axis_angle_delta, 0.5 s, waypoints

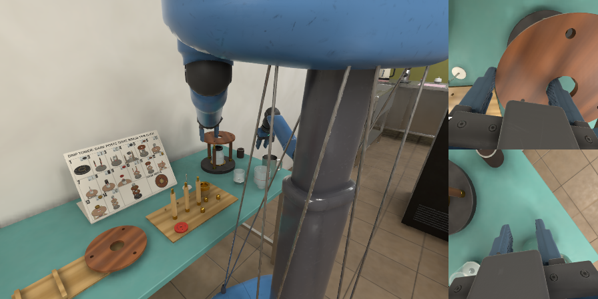R 566 -256 146, 38 -2 -93, -6 -100 0, 37. L 674 21 194, 0 0 -100, 17 -99 0, 79. Base. Camera -473 399 662, 84 -35 -41, -37 -93 1

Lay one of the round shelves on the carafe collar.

right position: 0.0 0.1 0.1; rotation: -0.47 0.84 -0.27 0.2
left position: 0.0 0.1 -0.4; rotation: -0.97 -0.22 -0.06 0.2; gripper: 6.9
base: 0.0 0.0 0.0
